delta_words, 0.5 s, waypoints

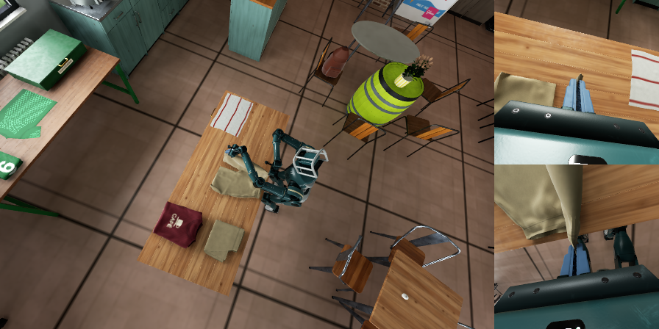R 478 1771 582, -6 99 -9, 37 11 92, 3. L 72 1691 744, -57 79 22, 37 0 93, 4. Base. Camera 2724, 14 93 35, 99 -15 0

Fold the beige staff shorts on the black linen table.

R right 15 away 35 close 1 L right 15 up 1 away 35 tipaway 0 open 2 B501535500
